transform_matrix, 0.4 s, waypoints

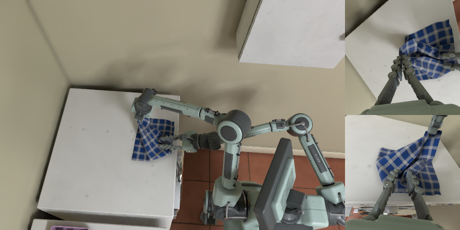R 357 457 884, 12 83 -54, 99 -14 0, 24. L 435 579 966, 17 20 -97, -22 -95 -23, 2. Camera -124 434 2070, 47 0 -88, 6 -100 3
right matrix: 0.075 0.989 0.123 0.357 0.537 -0.145 0.831 0.457 0.841 0.004 -0.542 0.884; gripper: 0.024
left matrix: 0.962 -0.216 0.167 0.435 -0.248 -0.949 0.196 0.579 0.116 -0.230 -0.966 0.966; gripper: 0.002

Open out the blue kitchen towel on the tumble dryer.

right matrix: 0.076 0.989 0.124 0.364 0.537 -0.145 0.831 0.450 0.840 0.003 -0.542 0.907; gripper: 0.020
left matrix: 0.962 -0.217 0.167 0.435 -0.249 -0.948 0.196 0.579 0.116 -0.230 -0.966 0.966; gripper: 0.000
